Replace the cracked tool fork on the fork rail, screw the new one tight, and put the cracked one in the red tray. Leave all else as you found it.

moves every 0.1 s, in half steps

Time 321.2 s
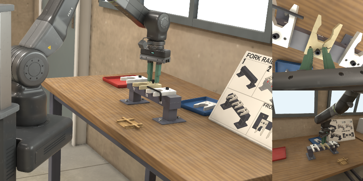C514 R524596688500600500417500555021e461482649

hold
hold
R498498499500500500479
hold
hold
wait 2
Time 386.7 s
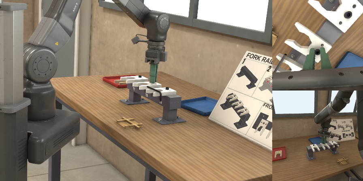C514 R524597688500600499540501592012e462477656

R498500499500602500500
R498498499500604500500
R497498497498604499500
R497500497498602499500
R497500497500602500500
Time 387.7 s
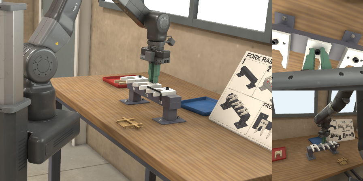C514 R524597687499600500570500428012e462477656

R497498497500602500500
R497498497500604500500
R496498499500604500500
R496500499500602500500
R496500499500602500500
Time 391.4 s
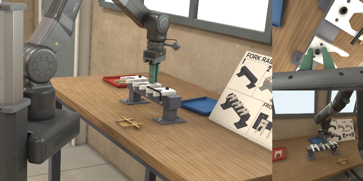C514 R523597687500600500466500406021e462477656

R498498499500398500500
R496498499500396500500
R496500499500396500500
R496500499500398500500
R498498499500398500500
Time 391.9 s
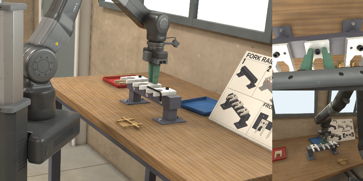C514 R523597687500600500559500419021e462477656

R498498499500396500500
R498498499500396500500
R498498499500396500500
R498498499500398500500
R498498499500398500500
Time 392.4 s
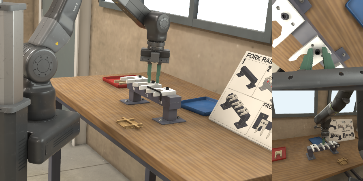C514 R524597688500600499600500504021e462477656

R498498499500396500500
R496498499500396500500
R496498499500398500500
R498498499500398500500
R498498499500396500500
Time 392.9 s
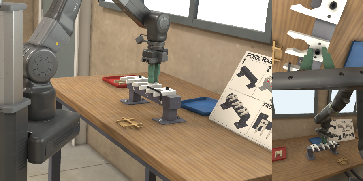C514 R524597688500600499553501585021e462477656

R498500499500396500500
R499500497500398500500
R499500497502398501500
R498498499502408501500
R498498499500428500500
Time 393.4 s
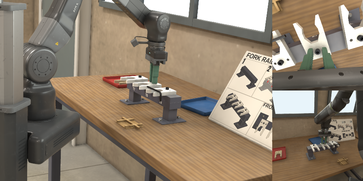C514 R524597688500600500465500594021e462477656

R496498499500456500500
R496498499500482500500
hold
hold
R498498499500500500479
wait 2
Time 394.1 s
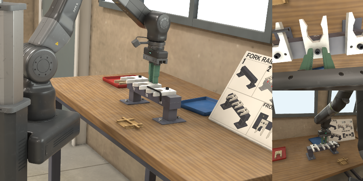C514 R524597688500600499453500588021e462477656

hold
hold
hold
R498498499501504498500
R498498499501522498500
R498500499500544500500
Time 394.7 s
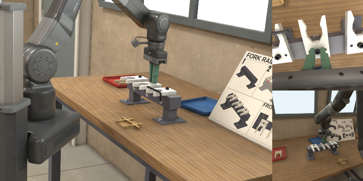C514 R524597688500600500456501590012e462477656

R498500499500570500500
R498500499500592500500
R498498499500602500500
R496498499500604500500
R496498499501604498500
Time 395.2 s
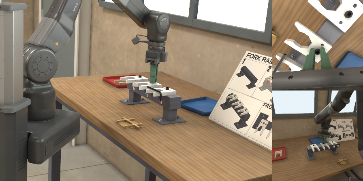C514 R524597688500600500540501592012e462477656

R496498499498602499500
R496498499500602500500
R496500499500604500500
R496500499500604500500
R496500499500602500500
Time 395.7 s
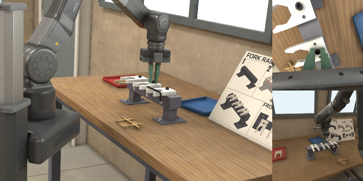C514 R524597687500600499598500518012e462477656

R498500499500602500500
R498500499500604500500
R498500499500604500500
R498500499500604500500
R498500499500602500500
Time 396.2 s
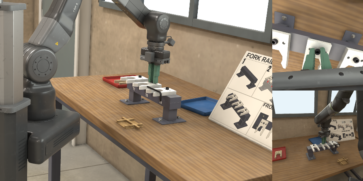C514 R524597687499600500570500428012e462477656

R498500499500602500500
R499500497500604500500
R499500497500604500500
R498500499498602499500
R498500499498602499500
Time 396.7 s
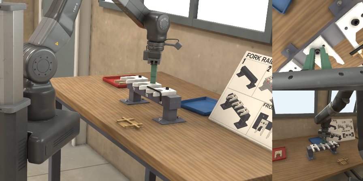C514 R523597687499600500480500402012e462477656

R498500499500604500500
R498500499501604498500
R498500499501604498500
R498500499500602500500
R496500499500602500500
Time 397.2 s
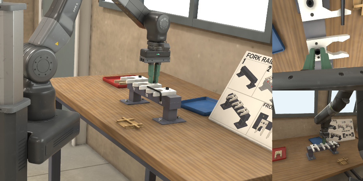C514 R523597688500600500408500462012e462477656

R496500499500604500500
R496500499500604500500
R496500499500600500500
R496498499498582499500
R496498499498558499500
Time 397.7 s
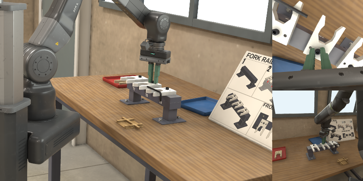C514 R523597688500600500410500544012e462477656

R496498499500530500500
R496498499500510500500
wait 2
R496498499500500500514
R496498499500500500510
hold
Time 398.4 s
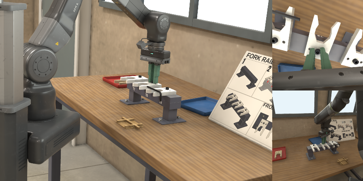C514 R523597688500600500421500561012e462477656

hold
hold
hold
R499498497501498498500
R499492497501494498500
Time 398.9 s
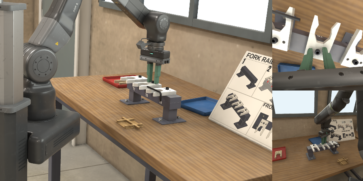C514 R523597688500600500420500560022e462477656

R499486497500488500500
R498480499500478500500
R498480499500474500500
R498486499500482500500
hold
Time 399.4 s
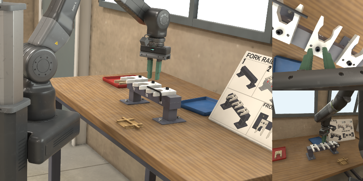C514 R523593688500600500411500546022e460476655

hold
hold
hold
R497498495500480500500
R497496489500458500500
R497494482502436501500
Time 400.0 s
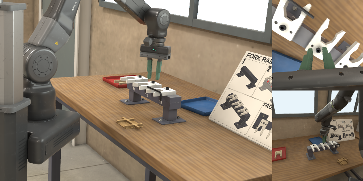C514 R523593686500600500404500526022e460475654

R497494478502418501500
R497494476500410500500
R497494478500408500500
R497494478500410500500
R497496478500410500500
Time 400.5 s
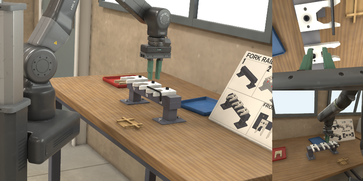C514 R523592681500600500412500453022e459474651

R495498477500408500500
R495498477500408500500
R497496476500408500500
R499498477500408500500
R497498476500410500500
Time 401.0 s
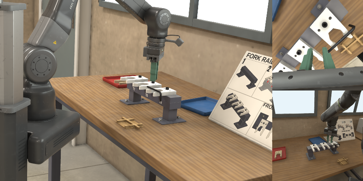C514 R523591674499600500479500402022e458473648

R497498476500410500500
R497498476500408500500
R499500479500408500500
R499502479500408500500
R499502477500408500500
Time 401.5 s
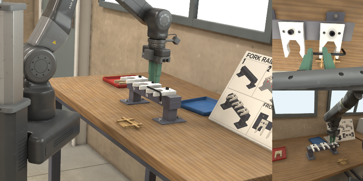C514 R523592667499600500568500427022e458472645

R499502479500410500500
R498504480500410500497
R499506479500408500497
R499506479500408500500
R499506479500408500500
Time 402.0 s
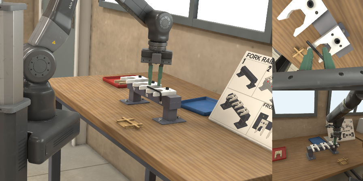C514 R524593662499600500600501495022e459472643

R499506479501412498500
R497504482501428498500
R496502486500448500500
R498502493500472500500
hold
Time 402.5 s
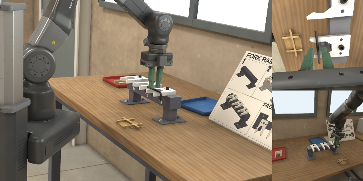C514 R524595658500600500586501551019e460472642

R497498501
hold
hold
hold
R498500499
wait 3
R497508501500498500500
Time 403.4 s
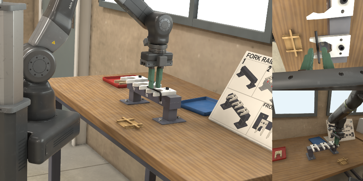C514 R524595658500600500586500551019e460472642

R497516503500498500496
R497520501
R496518499
R498514499
R498508499
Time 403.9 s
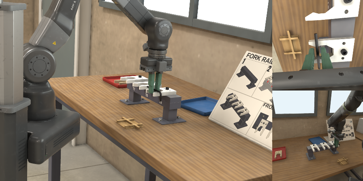C514 R524600659499600500586501552015e463473644

hold
R498500499
R497498501498500499485
hold
hold
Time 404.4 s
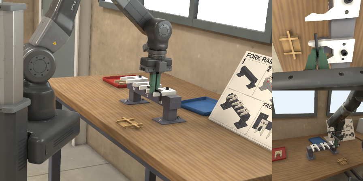C514 R524600659500600499586501552005e463474644

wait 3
R498486499
R501472498
R500456500500502500500
R498446506500504500500
R499450523500510500500
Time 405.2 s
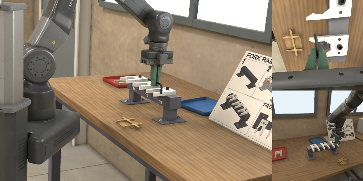C514 R524593659500600499586501551005e458471641

R499462542500516500500
R499476554500518500500
R496486558500518500500
R495494559502518501500
R495498559503518499500
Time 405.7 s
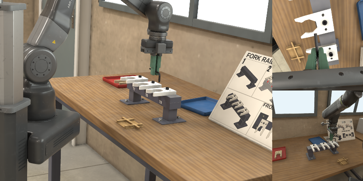C514 R524585673499600499593501536005e456471645

R493500561501518498500
R489502560500516500500
R491504560500516500500
R492504556500518500500
R497506556502518501500
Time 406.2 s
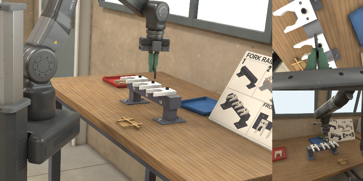C514 R522586690500600498598501520005e457474653

R501510555502518501500
R503516541500514500500
R503520522501510498500
R499514508
hold
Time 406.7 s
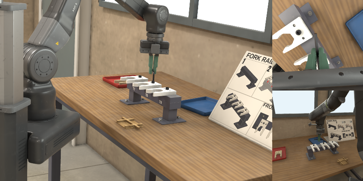C514 R523591699500600499600500508005e460477659

hold
hold
hold
hold
R497498497
hold
R499498497
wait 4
R497498497
R497500497
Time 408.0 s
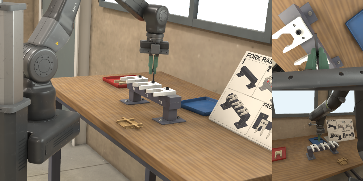C514 R523591699500600499600500508005e460477659

R496500499
R498500499
R498500499
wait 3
R498500499
hold
hold
R497500497
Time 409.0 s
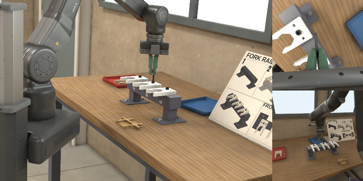C514 R523591699500600499600500508005e460477660

hold
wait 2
R499500497
R499502497
R499502497
R497502497
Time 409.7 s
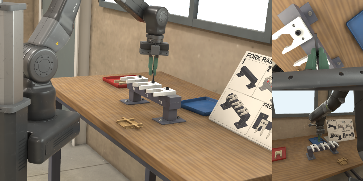C514 R523592699500600499600500508005e460477660

R499502497500506500500
R503500499500512500500
R505500497500522500500
R508500496500530500500
R510500495500534500500
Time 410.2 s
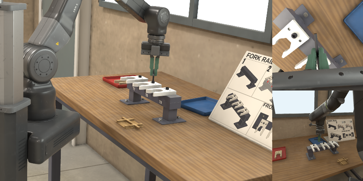C514 R524592699500600499600500496005e461478660

R512500496500536500500
R513500494500538500500
R511500493500538500500
R511500493500536500500
R509500490500536500500
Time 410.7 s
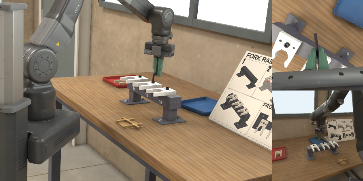C514 R528592698499600499593501463005e464479660

R510500489501536498500
R508500488501536498500
R508500488498536499500
R506500487498534499500
R504500489500526500500
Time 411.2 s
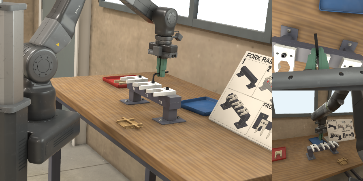C514 R531592696499600499573500432005e465480660

R501498492500520500500
hold
hold
hold
R498500493500514500500
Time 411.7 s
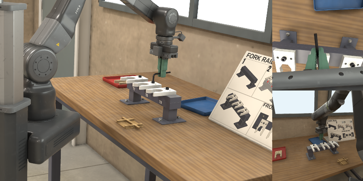C514 R532592695500600500567500426005e466480659

R502500488500526500500
R499500491499518502500
R497500495499506502500
hold
hold
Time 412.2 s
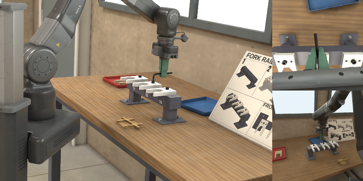C514 R533592694499600500557500418005e466480659

R498500493500514500500
R502500488500524500500
R501500490500518500500
hold
hold
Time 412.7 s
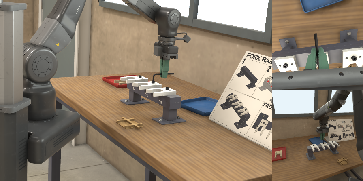C514 R534592692499600500547501411005e467480658

R498498493498514499500
R501498490498524499500
R498498493500518500500
R497498497
hold
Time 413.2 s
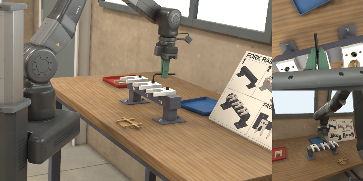C514 R534592691499600500535500406005e467480658

hold
R498500493500514500500
R499500489500524500500
R499500491500518500500
hold
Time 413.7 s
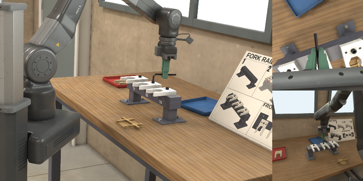C514 R534592690499600500524500403005e467480658

hold
R498498493500514500500
R497498489500526500500
R498498493500518500500
R497500497500506500500
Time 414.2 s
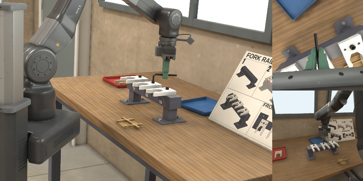C514 R535592689499600500512500401005e467479657

hold
hold
R496498492500514500500
R497498489500524500500
R496498492500518500500
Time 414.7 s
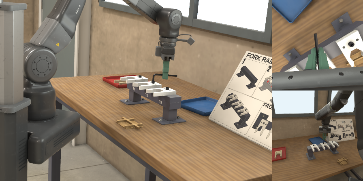C514 R535592687499600500501500400005e467479656

hold
R496498499
hold
R496498499500502500500
R496498492500514500500
R495498490500524500500
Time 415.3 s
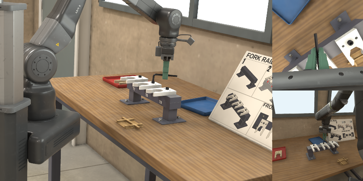C514 R535592687499600500498500400005e467479656

R496498492500518500500
hold
hold
R496498494500512500500
R495498490500524500500
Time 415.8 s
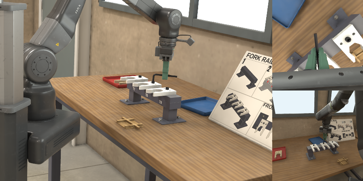C514 R534592686500600499484499401005e467479655

R496498492502520501500
hold
hold
R498498499
R496498499500502500500
R496498494500514500500
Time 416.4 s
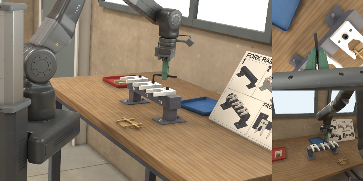C514 R534592685499600500475500403005e467478655

R495500490500524500500
R494500492500518500500
hold
hold
R495500496500512500500
